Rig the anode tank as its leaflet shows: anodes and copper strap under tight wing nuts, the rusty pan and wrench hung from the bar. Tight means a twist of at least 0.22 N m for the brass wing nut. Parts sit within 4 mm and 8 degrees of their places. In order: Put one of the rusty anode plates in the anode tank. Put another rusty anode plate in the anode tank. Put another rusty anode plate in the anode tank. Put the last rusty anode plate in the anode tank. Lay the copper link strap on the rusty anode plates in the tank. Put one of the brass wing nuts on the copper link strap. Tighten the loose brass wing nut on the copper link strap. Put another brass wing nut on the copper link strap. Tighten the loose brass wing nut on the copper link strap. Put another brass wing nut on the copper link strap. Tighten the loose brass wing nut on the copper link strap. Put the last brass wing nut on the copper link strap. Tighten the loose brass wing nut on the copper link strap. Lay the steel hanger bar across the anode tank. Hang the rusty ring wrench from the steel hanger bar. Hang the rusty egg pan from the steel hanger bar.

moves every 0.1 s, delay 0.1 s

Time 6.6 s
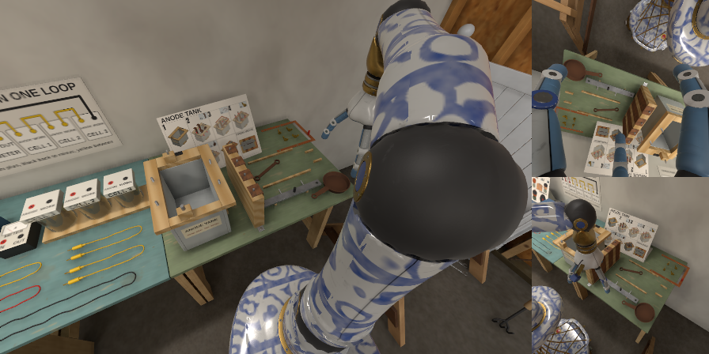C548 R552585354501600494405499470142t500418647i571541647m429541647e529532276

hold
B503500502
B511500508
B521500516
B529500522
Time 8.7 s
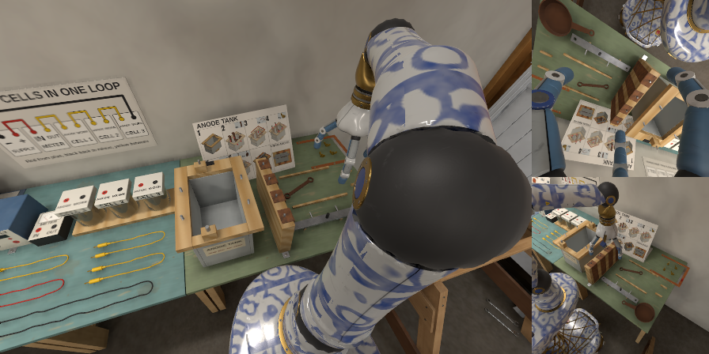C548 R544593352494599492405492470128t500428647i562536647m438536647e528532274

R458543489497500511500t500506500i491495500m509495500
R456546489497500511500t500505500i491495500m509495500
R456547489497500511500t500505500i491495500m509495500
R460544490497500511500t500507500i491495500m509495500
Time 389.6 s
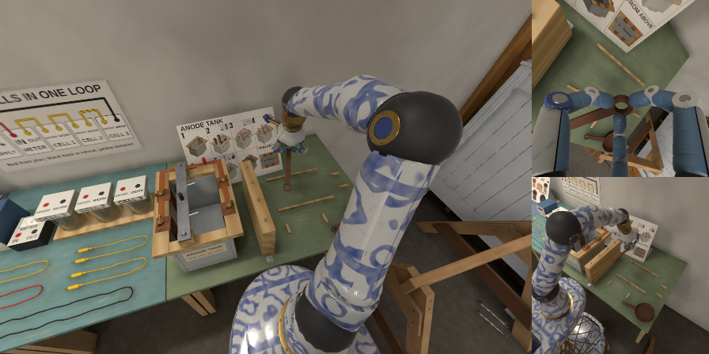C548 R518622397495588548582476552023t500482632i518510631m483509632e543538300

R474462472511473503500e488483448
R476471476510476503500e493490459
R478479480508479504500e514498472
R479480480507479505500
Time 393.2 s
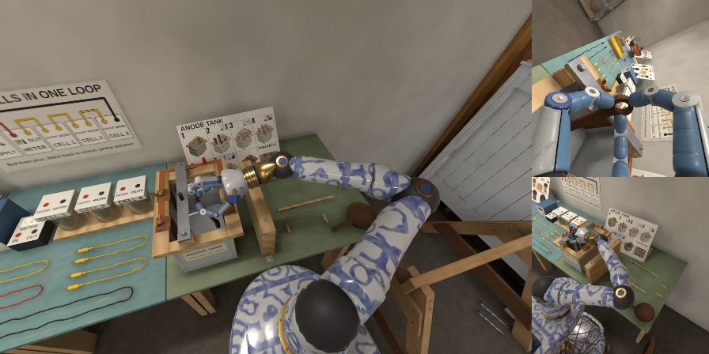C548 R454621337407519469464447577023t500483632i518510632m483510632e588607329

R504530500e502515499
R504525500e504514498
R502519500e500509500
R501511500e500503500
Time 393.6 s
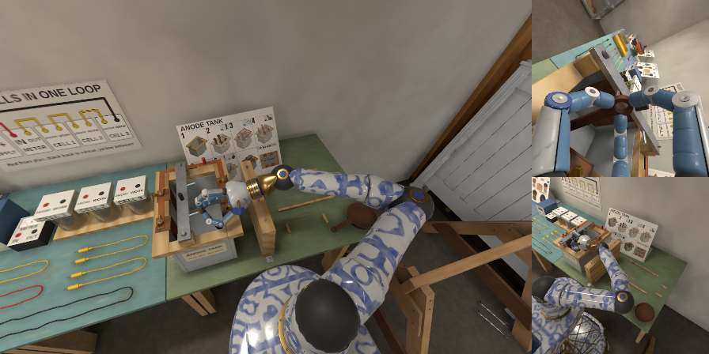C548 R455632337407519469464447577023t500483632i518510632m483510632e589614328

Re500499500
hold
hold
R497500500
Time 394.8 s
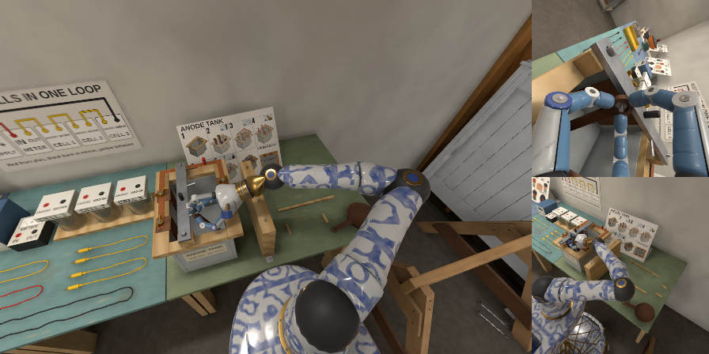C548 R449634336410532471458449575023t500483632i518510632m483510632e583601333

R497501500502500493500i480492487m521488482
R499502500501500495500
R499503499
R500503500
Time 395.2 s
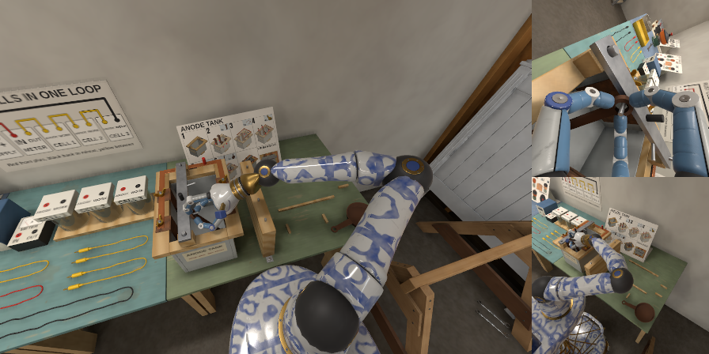C548 R448635336413540471453452574023t500483632i518511632m483510632e578591333

hold
hold
Rt500510493i485492491m517491487
Rt500504498i494497498m507496497
Rt500499500i500500501m500500501
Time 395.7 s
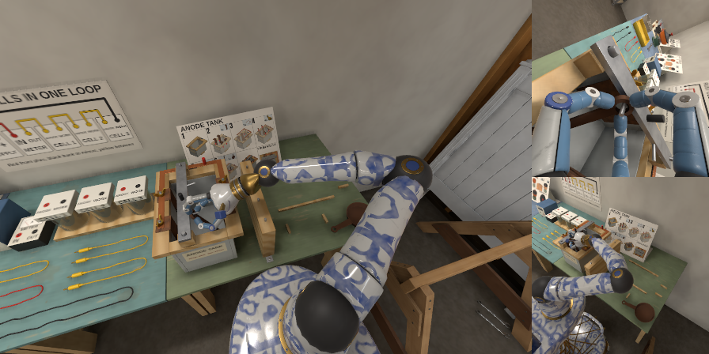C548 R448635336413540471453451574023t500483631i518511632m483510632e578591333

Rt500498500i500501500m499500500
Rt500497500i501502500m498501499
Rt500497500i502502500m497502500
Rt500493500i505503500m494503500
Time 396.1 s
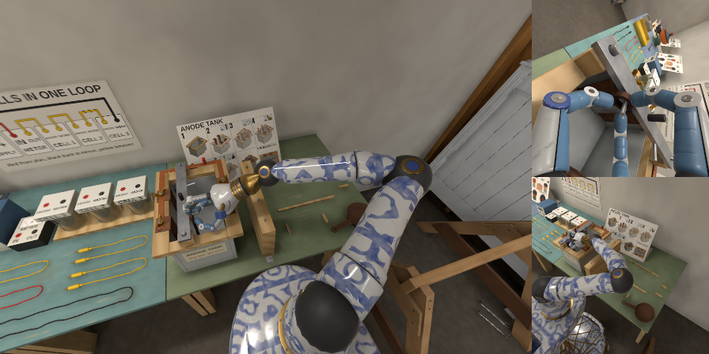C548 R448635336413540471453452574026t500481632i520512632m482510632e578591333

Ri506503500
Rt500495501m496502500
Ri501500500
Ri498499500
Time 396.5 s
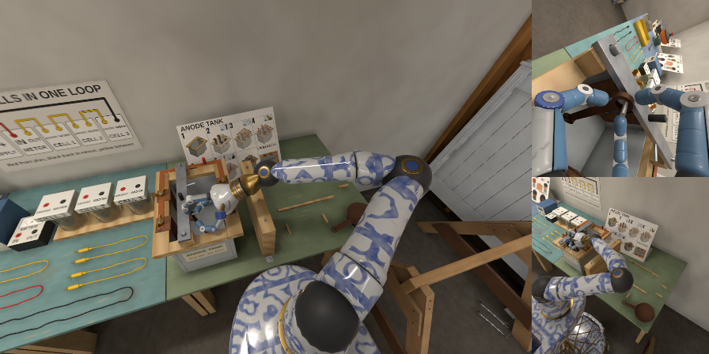C548 R448635336413540471453452574039t500474632i525515632m477513632e578591333

hold
hold
hold
hold
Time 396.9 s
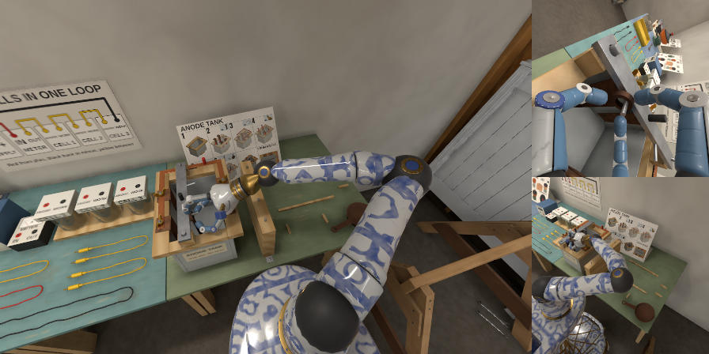C548 R448635336413540471453452574038t500473633i523514632m477513632e578591333

hold
hold
hold
hold
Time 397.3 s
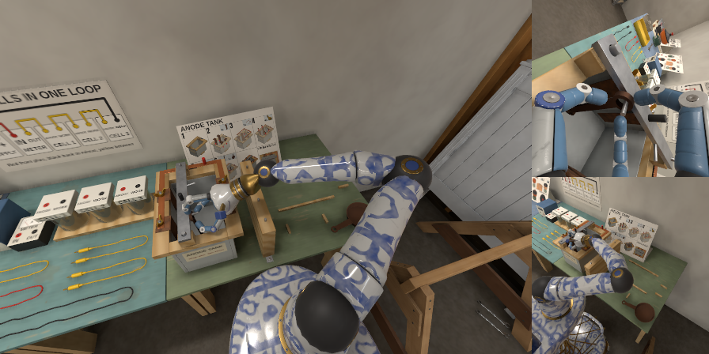C548 R448635336413540471453452574038t500473633i523514632m477513632e578591333

hold
hold
R508495502t500497500i503501500m497502500
R515489504
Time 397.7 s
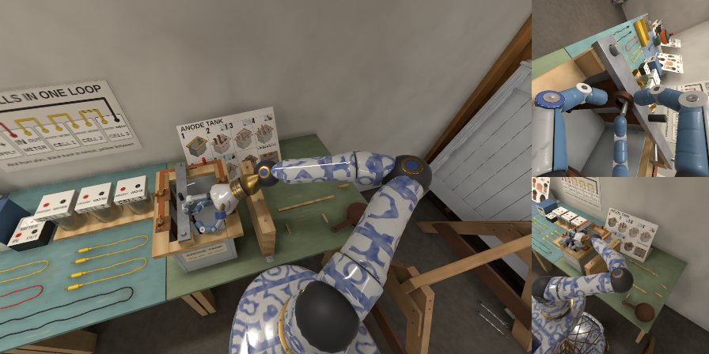C548 R448635336413540471453452574038t500473633i523514632m477513632e578591333

R517483504
R514479504
R512470503500501499500
R515465502500505496500
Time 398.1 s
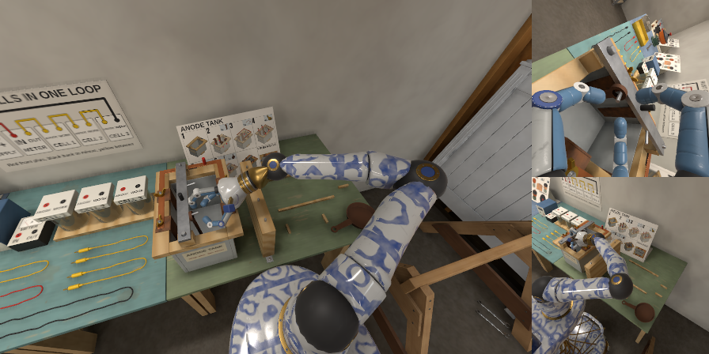C548 R455627338413540472454452574044t500470633i526515632m474515632e585588326

R532473503499514488500
R551486506498522482500
R561496507499529480500
R563500508499532481500e499454405
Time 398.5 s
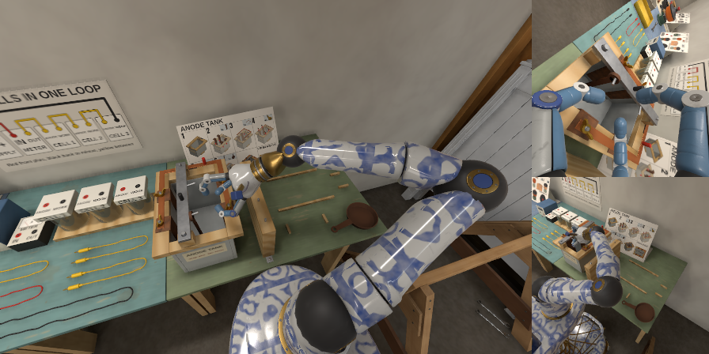C548 R469618340416554488462459583044t500470633i526515632m474515632e589571307

R564502509497533482500
R565501511495533484500
R565500510491532484500
R564499510488532483500
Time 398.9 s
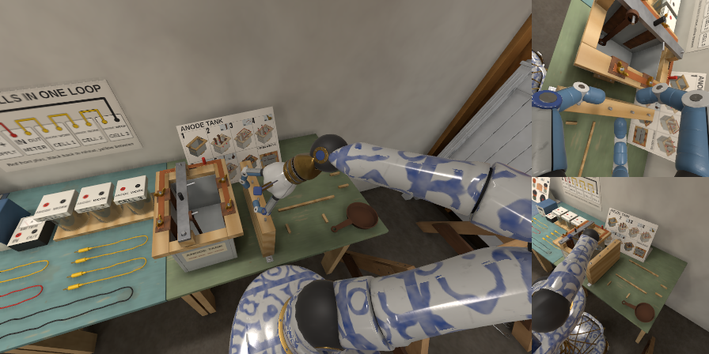C548 R500617344439575524500470595044t500470633i526515632m474515632e582552264

R564499510488533484500
R564500509488534485500
R565500510486534488500
R565500513484533490500
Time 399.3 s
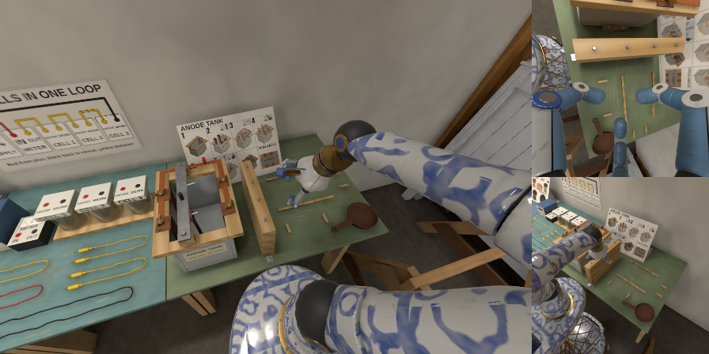C548 R528617347470590531541483590044t500470633i526515632m474515632e567543255

R566500515483533492500e457476527
R564501514482532493500e451477541
R553505511485527494500
R542509509489522493500e471491540
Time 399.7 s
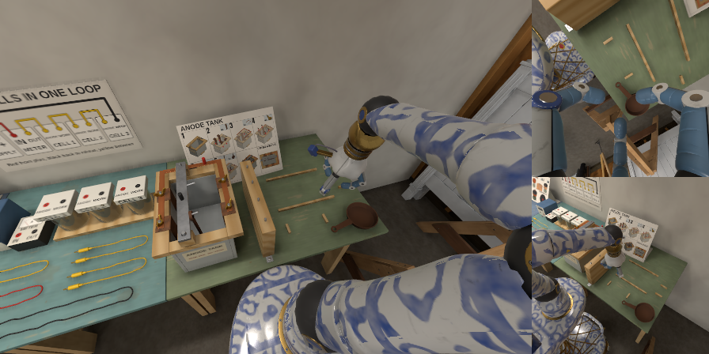C548 R555617351490598516576498565044t500470633i526515632m474515632e549534270

R533516506492517494500e497500530
R524528504495511495500
R515541503497506497500
R507550502499503498500
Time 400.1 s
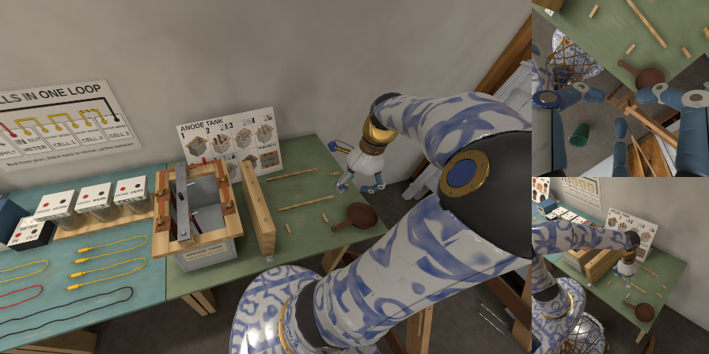C548 R566626353498600506588499548044t500470633i526515632m474515632e554536280

R502555501
R498555500e526515520
R497555500e526517522
R498556500e524519526
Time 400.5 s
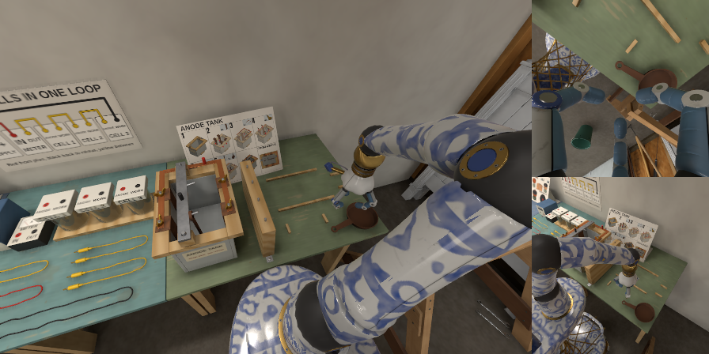C548 R567649353499600505589499546044t500470633i526515632m474515632e566543289

R499555500e520521528
R499553500e517522529
R499545500e513520527
R499535500e509516522
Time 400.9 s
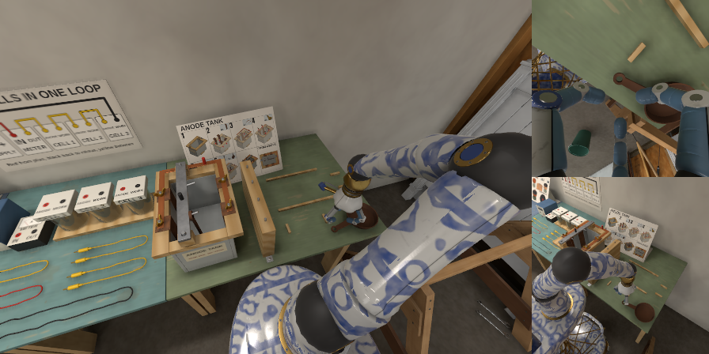C548 R567672353499600505589499546044t500470633i526515632m474515632e574552301

R499522500
R499510500
R500502500
hold
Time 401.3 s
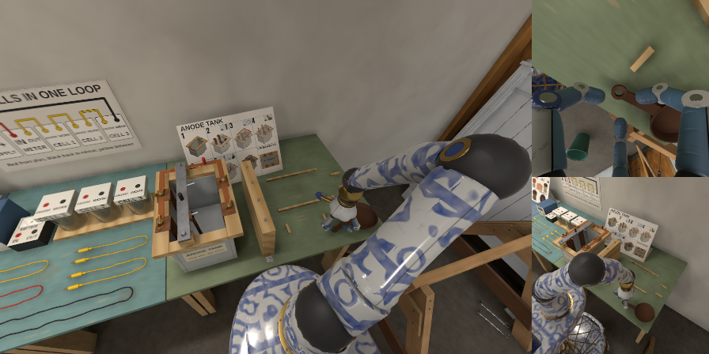C548 R567680353499600505589498546044t500470633i526515632m474515632e575555305

hold
R500510499
R500519498500499501500
R500521499
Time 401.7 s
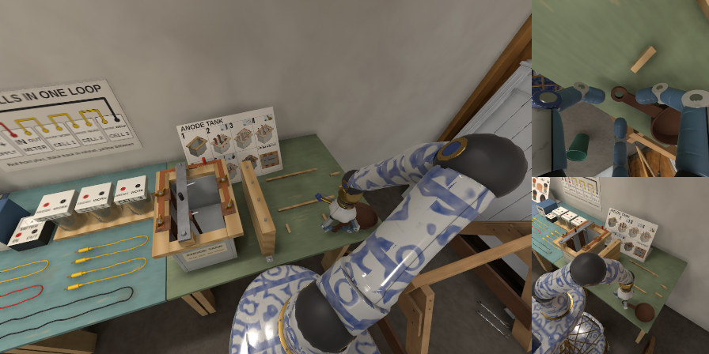C548 R567684352499600505588499547044t500470633i526515632m474515632e576557307

R500517499
R500510499
hold
hold
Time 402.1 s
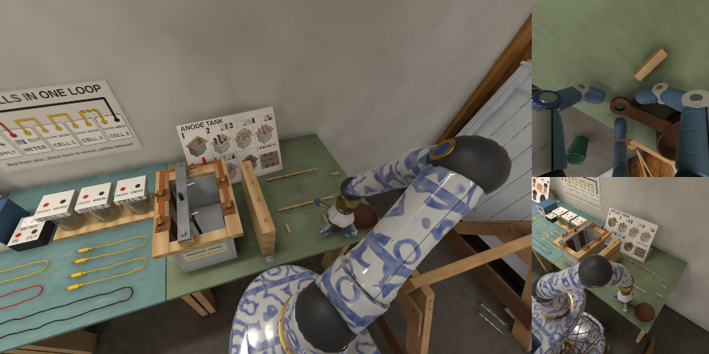C548 R567689352498600505588499547044t500470633i526515632m474515632e576560310

hold
Rt500507500i496497500m505497500
Rt500513500i491495500m509494500
Rt500513500i490494500m510494500
Rt500510500i490494500m510494500
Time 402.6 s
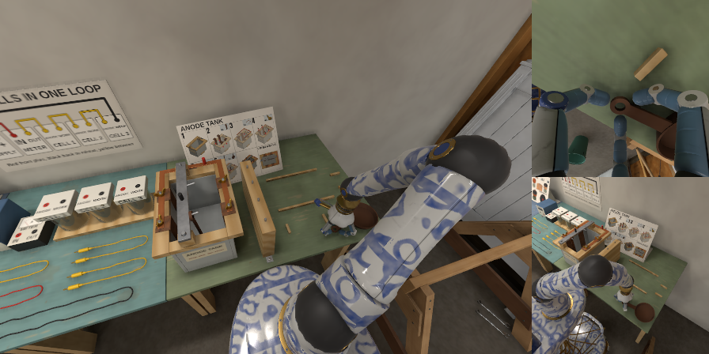C548 R567688352498600505588499547030t500479633i521512632m479512633e576560310

Rt500497499i499500499m501500499
Rt500501496i494497495m507496494
Rt500508491i487493488m514492487
Rt500512491i483490486m518490485
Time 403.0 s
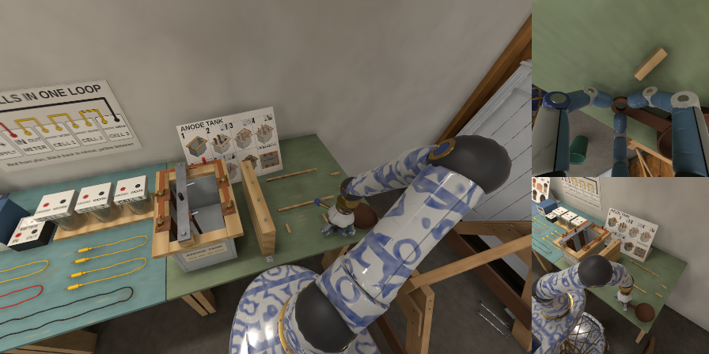C548 R567689352498600505588499547020t500482630i516509631m484509631e576560310

Rt500510493
Rt500508494i485492488m515492488
Rt500505497i489494492m511494492
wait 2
R501491501500500502500
R503483501498500504500
R506477502496500507500t500506496i488494491m513494491e518503478
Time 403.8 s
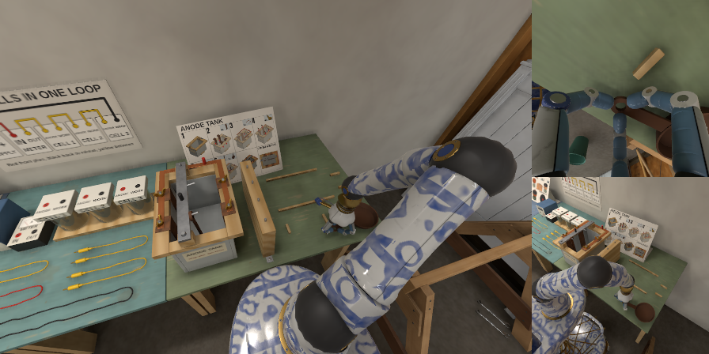C548 R567685353496600504588502547020t500482630i516509631m484508631e578559307

R507475503494501511500t500508495i486493489m514493489
R508474505493501513500t500509494i484492487m516492487
R509474506493501514500t500510494i483492486m517492486
R509476510494503515500
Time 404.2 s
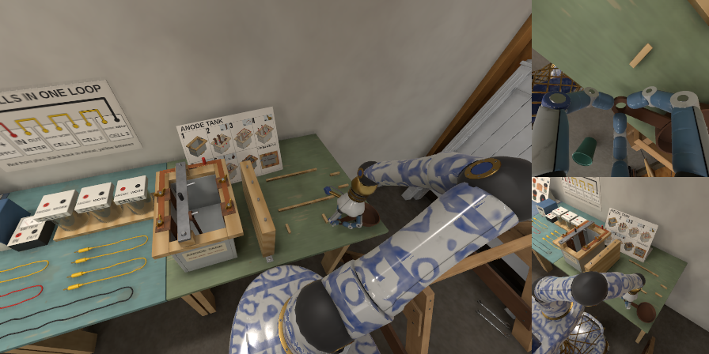C548 R570674354478598495587521545020t500482630i516509631m484509631e587563299

R510478514494506515500
R509479518495510515500
R508480520495512515500e514522504
R509481520495513514500e513523505
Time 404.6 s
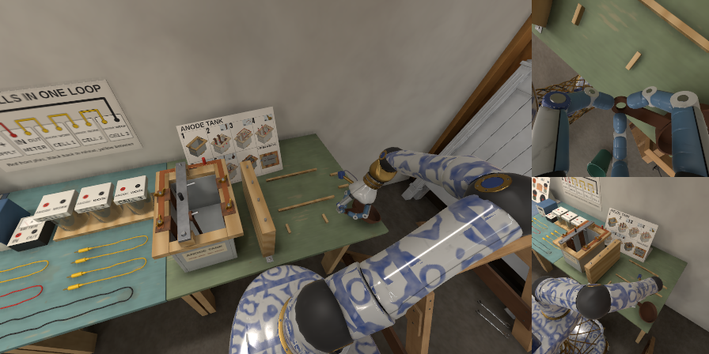C548 R574665361457590492584543532020t500483630i516509631m484509631e593572300

R511482520496513514500
R513483519497513514500
R515484517497513514500
R516485515498513514500
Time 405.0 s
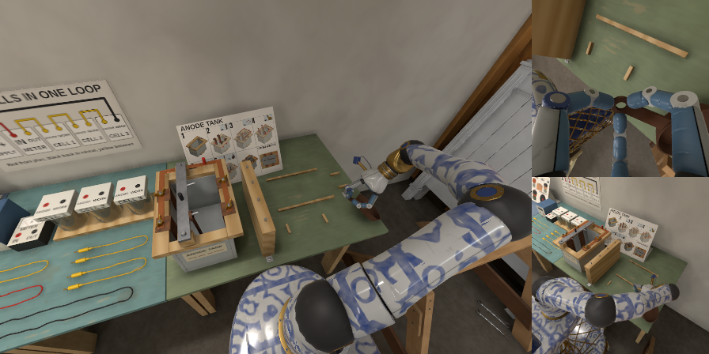C548 R578658369438578497578562513020t500483630i516509631m484509631e597581302

R516486513499513513500
R518487511499513513500
R519489509500512514500t500508495i484493487m516493488
R519491507501512514500t500504498i487495491m512495492
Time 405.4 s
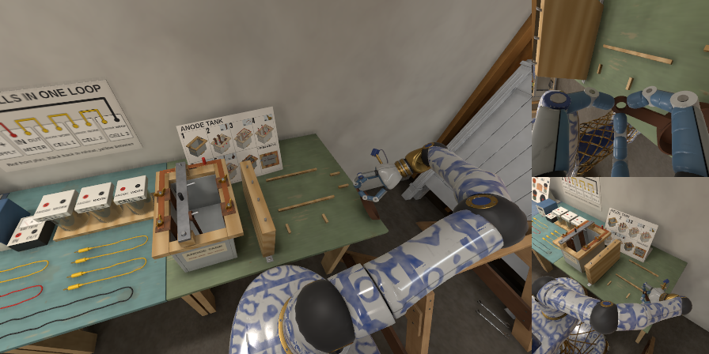C548 R585652374424564509565576499020t500483630i516509631m484509630e601589302

R519492505501512513500t500506497i485494489m514494490
R520492504501512512500t500508495i483493487m515493488
R521492503502512512500t500509494i482493485m517492486e509520490
R521493501503511512500e509522488
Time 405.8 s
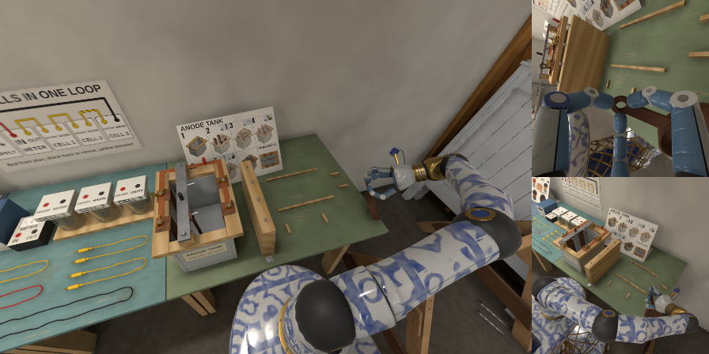C548 R593649376416549524548587490020t500482630i517508631m484509630e605598299

R519492499504510512500m517492487
R515488499503508510500
R510483499502506509500t500509495
R504480500502503506500
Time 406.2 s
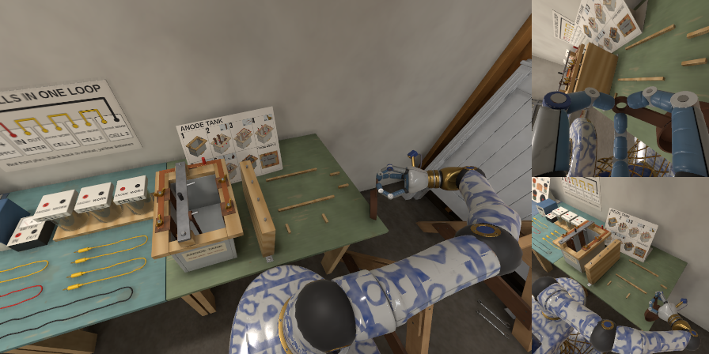C548 R599645376414536535534593489020t500483629i516509631m484510631e606603296

R501480500502501504500t500507497i482491485m518490485
R500486500m519490484
hold
hold
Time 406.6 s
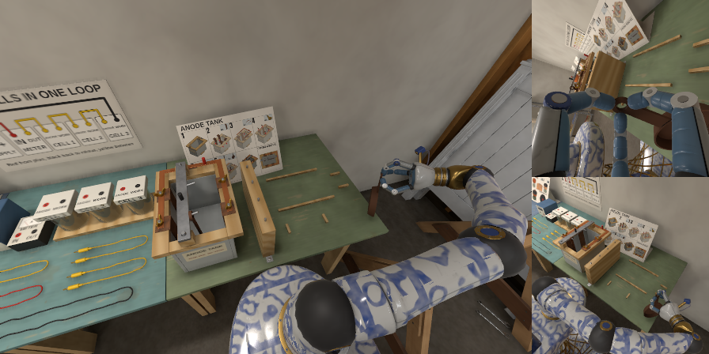C548 R600638376412530538529595491020t500484630i516510631m484510632e607602295

hold
R495492500500499500500
R489482500500497500500
R483472499500496500500m519491483
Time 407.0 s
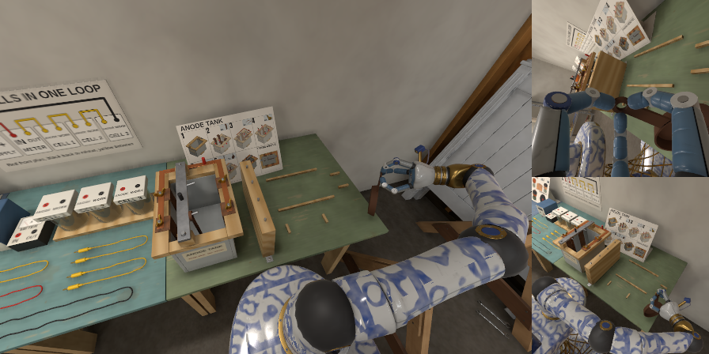C548 R598635376412530536529595491020t500484630i516510631m484510632e606600295

R477465498500495500500
R472457497501493501500
R468452497501492502500e493476497
R463454496501492501500
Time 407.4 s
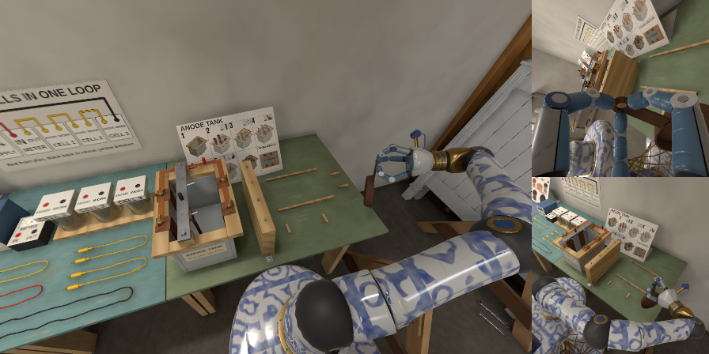C548 R586618375408529528529596495020t500484630i516510631m484510632e604589293

R457458494501492501500t500507497
R453462494500491502500
R452464495500491502500e489477498
R449468495500492502500i482491484e490479498
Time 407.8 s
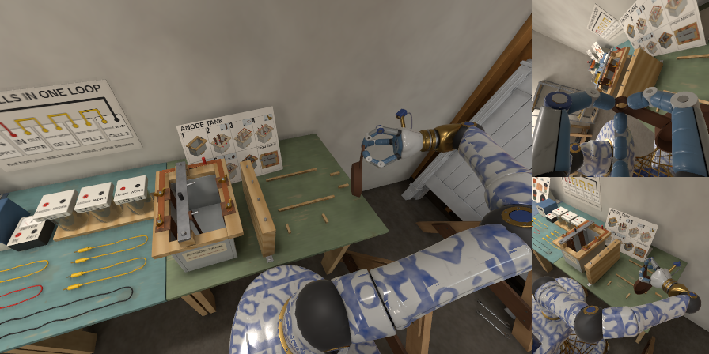C548 R567602372405527517527596499020t500484630i516510631m484510632e599577291

R446471495500492501500e489480499
R443475496500492501500m519492483
R442478498500493502500m520492483
R441479497500493502500
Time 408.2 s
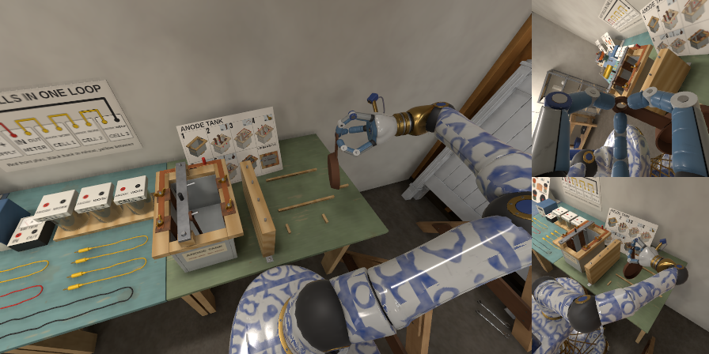C548 R543591371403525506526597502020t500483630i516510631m484510631e594569292

R440479495501493502500e486486508
R439482494501493502500i481492484e487488509
R439486495500493501500e486489512
R439489496500494501500e486491516
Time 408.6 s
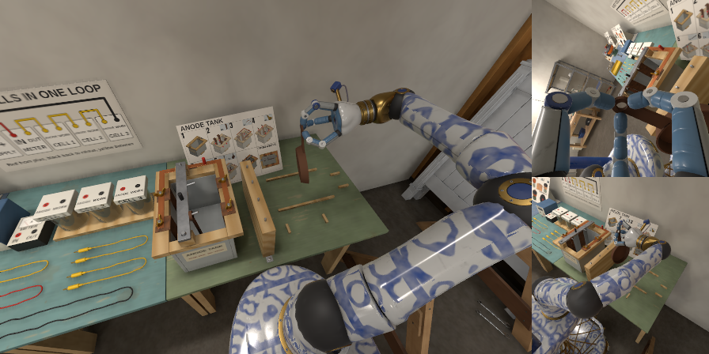C548 R518584368403524495523597505020t500484630i516510631m484510631e588563296

R439491496500494502500
R439492496500494502500
R439492497500494501500
R438493496500494501500
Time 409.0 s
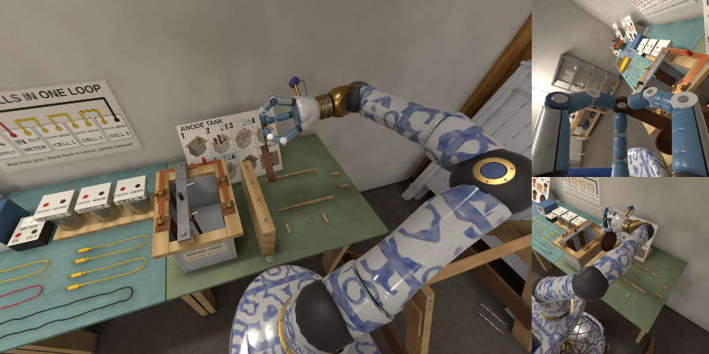C548 R492581366403522486521598506020t500484631i516510631m484510631e580560305

R438495496500494501500m520492482e478500528
R439496496500495501500t500506496
R441496496500495502500
R447497496500496502500
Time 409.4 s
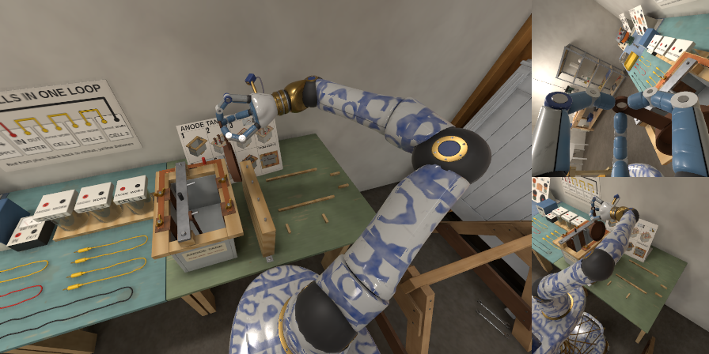C548 R469579364405521478519598508020t500484631i516510631m484510631e572560315

R456499498500497501500
R467499498500498501500
R477498499500499501500t500506497
R489498500
